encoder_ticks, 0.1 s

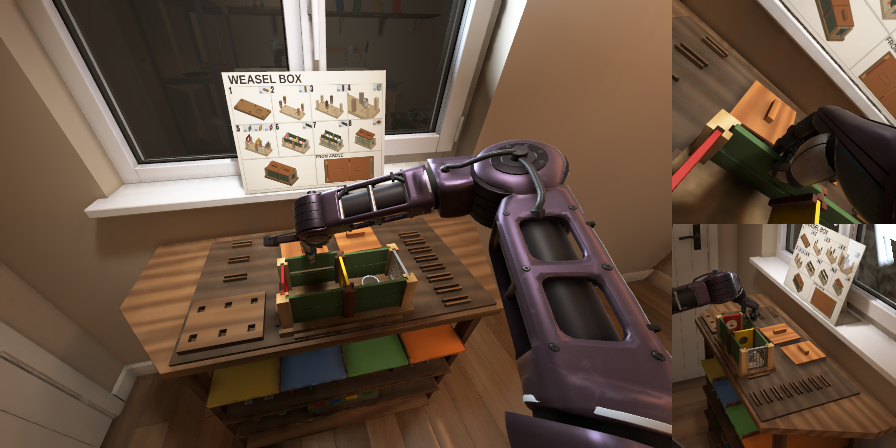R joints 113 27 -116 107 66 -67 92, 539 -48 123, 0 -1 -100, 100 -8 0, 3, tips 12 30 105, 20 46 106, 5 47 105, -8 35 50, -18 34 45. Torso joints 573. Base. Head -12 36. Camera 137 -20 510, 79 -17 -59, -21 -98 0
3328,2355,730,3263,2801,1284,3090,3,12,30,105,20,46,106,5,47,105,-8,35,50,-18,34,45,573,0,0,2048,1909,2459

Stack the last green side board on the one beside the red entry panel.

3318,2353,721,3266,2785,1290,3103,1,12,31,105,20,46,106,5,47,105,-9,34,51,-18,34,45,573,0,0,2048,1908,2459
